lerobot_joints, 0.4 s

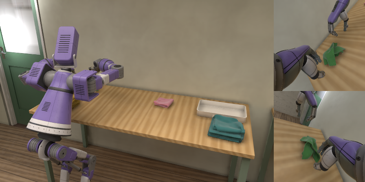R joints 122 16 -89 82 80 -54 16, 581 97 122, 0 0 -100, 59 81 0, 37, tips 15 21 124, 21 73 125, 4 73 125, -12 73 122. L joints 77 68 -30 108 76 -73 7, 530 310 144, 1 0 -100, -92 39 -1, 33, tips 16 -23 125, 21 -71 125, 4 -71 125, -13 -71 122. Torso joints 352. Base. Camera -1116 -1034 879, 85 35 -39, 38 -92 -1
{"right_j1.pos": 121.5, "right_j2.pos": 15.7, "right_j3.pos": -89.3, "right_j4.pos": 81.9, "right_j5.pos": 80.4, "right_j6.pos": -54.4, "right_j7.pos": 15.5, "right_grip.pos": 38, "right_thumb_x.pos": 15.2, "right_thumb_y.pos": 20.9, "right_thumb_z.pos": 124.4, "right_index_x.pos": 21.2, "right_index_y.pos": 72.6, "right_index_z.pos": 125.1, "right_middle_x.pos": 3.8, "right_middle_y.pos": 72.7, "right_middle_z.pos": 125.4, "right_ring_x.pos": -12.4, "right_ring_y.pos": 73.1, "right_ring_z.pos": 121.6, "left_j1.pos": 76.9, "left_j2.pos": 68.3, "left_j3.pos": -30.5, "left_j4.pos": 108.5, "left_j5.pos": 75.6, "left_j6.pos": -73.1, "left_j7.pos": 7.4, "left_grip.pos": 34, "left_thumb_x.pos": 15.6, "left_thumb_y.pos": -23.2, "left_thumb_z.pos": 124.6, "left_index_x.pos": 20.9, "left_index_y.pos": -71.1, "left_index_z.pos": 125.2, "left_middle_x.pos": 4.0, "left_middle_y.pos": -71.4, "left_middle_z.pos": 125.2, "left_ring_x.pos": -12.7, "left_ring_y.pos": -71.1, "left_ring_z.pos": 121.7, "t1.pos": 352.3, "forward.pos": 0.0, "left.pos": 0.0, "turn_left.pos": 0.0}

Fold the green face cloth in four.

{"right_j1.pos": 121.7, "right_j2.pos": 12.5, "right_j3.pos": -90.9, "right_j4.pos": 77.7, "right_j5.pos": 73.1, "right_j6.pos": -54.8, "right_j7.pos": 28.3, "right_grip.pos": 41, "right_thumb_x.pos": 15.2, "right_thumb_y.pos": 20.0, "right_thumb_z.pos": 124.3, "right_index_x.pos": 21.2, "right_index_y.pos": 73.4, "right_index_z.pos": 125.1, "right_middle_x.pos": 3.8, "right_middle_y.pos": 73.5, "right_middle_z.pos": 125.4, "right_ring_x.pos": -12.4, "right_ring_y.pos": 73.9, "right_ring_z.pos": 121.6, "left_j1.pos": 76.4, "left_j2.pos": 65.5, "left_j3.pos": -32.1, "left_j4.pos": 110.5, "left_j5.pos": 68.8, "left_j6.pos": -72.2, "left_j7.pos": 14.6, "left_grip.pos": 32, "left_thumb_x.pos": 15.4, "left_thumb_y.pos": -24.2, "left_thumb_z.pos": 124.6, "left_index_x.pos": 20.9, "left_index_y.pos": -69.2, "left_index_z.pos": 125.2, "left_middle_x.pos": 4.0, "left_middle_y.pos": -70.3, "left_middle_z.pos": 125.2, "left_ring_x.pos": -12.7, "left_ring_y.pos": -70.1, "left_ring_z.pos": 121.7, "t1.pos": 352.3, "forward.pos": 0.0, "left.pos": -0.1, "turn_left.pos": 0.0}
